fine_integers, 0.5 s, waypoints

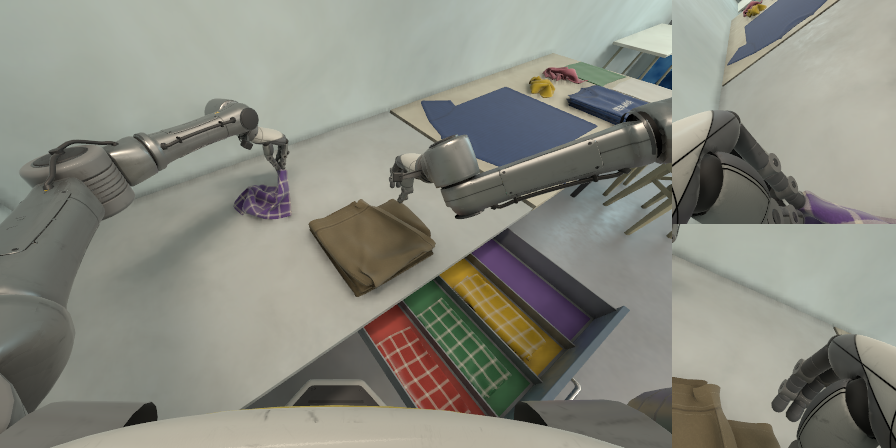R 620 -168 975, 8 5 -100, 99 9 8, 36, tips 14 24 134, 24 76 136, 7 77 135, -11 78 131. L 805 185 915, 1 -2 -100, -62 79 -2, 0, tips 17 -40 135, 25 -54 136, 6 -54 136, -11 -52 131. Base. Head 0 52. Camera 133 0 1451, 62 0 -79, 0 -100 0
61978,-16819,97537,20921,23045,1401,3614,1427,2436,13400,2446,7649,13550,660,7692,13499,-1126,7756,13141,80549,18501,91541,-10242,29627,-286,0,1670,-3985,13497,2508,-5430,13578,617,-5352,13596,-1121,-5164,13139,0,0,0,-17,9002

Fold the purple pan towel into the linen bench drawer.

62003,-16747,102624,20913,23048,1389,3631,1422,2418,13401,2444,7653,13548,657,7676,13496,-1123,7761,13138,80513,18480,96509,-10226,29642,-313,0,1971,-6189,12697,2163,-4202,13071,573,-4632,13223,-1122,-5235,13137,2,2,2,-20,9003
